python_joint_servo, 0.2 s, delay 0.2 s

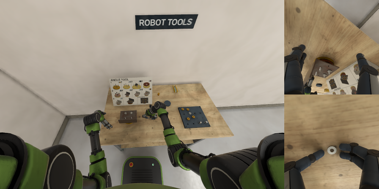R joints -10 8 81 40 -84 96, 506 -74 0, 0 0 -100, 3 -100 0, 33, tips 0 -25 129, 12 25 130, -12 25 131. L joints 20 -13 119 5 -64 -165, 446 306 97, 13 -22 -97, 86 50 0, 126, tips 0 75 145, 12 -74 147, -12 -74 147. Torso joints 708. Base. Head 0 52. Camera 107 1 887, 62 0 -78, 0 -100 0
right.servo_j([-0.176, 0.146, 1.418, 0.693, -1.469, 1.678])
right.gripper.move(0.033)
right.move_thumb(0.000, -0.025, 0.129)
right.move_index(0.012, 0.025, 0.130)
right.move_middle(-0.012, 0.025, 0.131)
left.servo_j([0.347, -0.228, 2.077, 0.090, -1.113, -2.873])
left.gripper.move(0.126)
left.move_thumb(0.000, 0.075, 0.145)
left.move_index(0.012, -0.074, 0.147)
left.move_middle(-0.012, -0.074, 0.147)
torso.move(0.708)
base.move(0.000, 0.000, 0.000)
head.move(0.001, 0.901)

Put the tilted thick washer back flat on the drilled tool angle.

right.servo_j([-0.179, 0.150, 1.404, 0.691, -1.462, 1.676])
right.gripper.move(0.029)
right.move_thumb(0.000, -0.022, 0.129)
right.move_index(0.012, 0.020, 0.130)
right.move_middle(-0.012, 0.020, 0.130)
left.servo_j([0.346, -0.224, 2.074, 0.088, -1.114, -2.871])
head.move(-0.001, 0.901)
